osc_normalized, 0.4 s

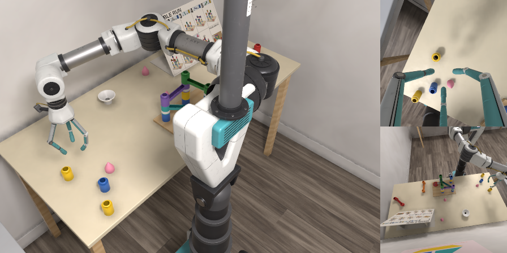R 522 167 916, -2 0 -100, -1 -100 0, 56, tips 0 -35 200, 29 17 199, -30 17 199. Base. Camera -352 515 1873, 46 -52 -71, -75 -66 0

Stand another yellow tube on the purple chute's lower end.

[0.070, 0.254, -0.292, -0.010, -0.009, -0.110, 0.36, 0.000, 0.000, 0.000, 0.000, 0.000, 0.000, 0.000, 0.000, 0.000, 0.000, 0.000, 0.000]
